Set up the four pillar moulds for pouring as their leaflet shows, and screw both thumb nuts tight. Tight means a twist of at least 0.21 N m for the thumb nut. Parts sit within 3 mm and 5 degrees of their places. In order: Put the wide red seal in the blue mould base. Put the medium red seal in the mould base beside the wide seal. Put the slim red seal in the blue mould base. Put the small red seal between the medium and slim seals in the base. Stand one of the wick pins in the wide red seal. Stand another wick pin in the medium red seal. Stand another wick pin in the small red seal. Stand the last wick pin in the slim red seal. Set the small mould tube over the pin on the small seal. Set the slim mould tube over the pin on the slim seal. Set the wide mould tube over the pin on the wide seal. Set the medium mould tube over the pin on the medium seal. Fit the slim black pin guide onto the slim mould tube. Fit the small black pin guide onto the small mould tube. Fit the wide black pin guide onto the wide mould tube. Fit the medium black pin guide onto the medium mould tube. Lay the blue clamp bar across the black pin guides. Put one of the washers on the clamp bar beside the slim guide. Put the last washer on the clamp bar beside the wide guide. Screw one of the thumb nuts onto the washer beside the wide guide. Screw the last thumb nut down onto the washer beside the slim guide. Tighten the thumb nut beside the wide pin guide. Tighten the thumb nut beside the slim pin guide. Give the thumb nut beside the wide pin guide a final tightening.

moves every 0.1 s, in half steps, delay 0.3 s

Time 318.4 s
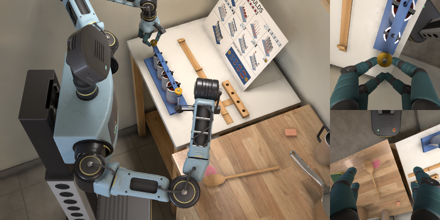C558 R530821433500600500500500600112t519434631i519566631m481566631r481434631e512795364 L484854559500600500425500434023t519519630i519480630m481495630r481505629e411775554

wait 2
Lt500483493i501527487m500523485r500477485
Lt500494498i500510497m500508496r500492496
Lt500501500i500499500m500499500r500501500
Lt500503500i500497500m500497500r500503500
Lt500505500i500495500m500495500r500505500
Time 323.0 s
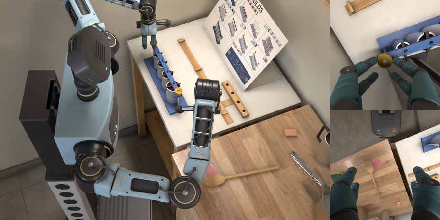C558 R530821433500600500500500600112t519434631i519566631m481566631r481434631e512796364 L483854555500600500503500400027t519521631i519478631m481478631r481521631e411773552

L498500500500504500500m500505500r500495500
L498500500500508500500m500505500r500495500
L498500500500512500500m500505500r500496500
L498498502500520500500m500505500r500495500
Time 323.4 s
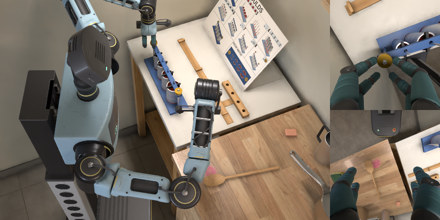C558 R530821433500600500500500600112t519434631i519566631m481566631r481434631e512796364 L483854555500600500502500400028t519521631i519477631m481482631r481516631e411773552

L497498504500528498500m500505500r500495500
L499498504500536498500m500505500r500495500
L499498506500542500500m500505500r500495500
L499498506500546500500m500505500r500496500
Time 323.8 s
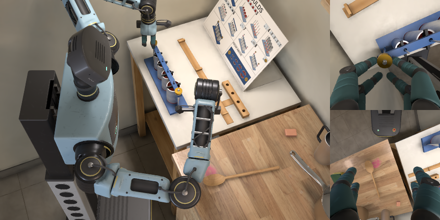C558 R530821433500600500500500600112t519434631i519566631m481566631r481434631e512796364 L483854555500600500495500400028t519521631i519477631m481488631r481510631e411773552

L499498504500540500500t500495499i500506499m500505498r500495498e501508504
Lt500486495i500520493m500518490r500482490
Lt500477490i500532485m500529480r500471480
Lt500476488i500535481m500531477r500469476
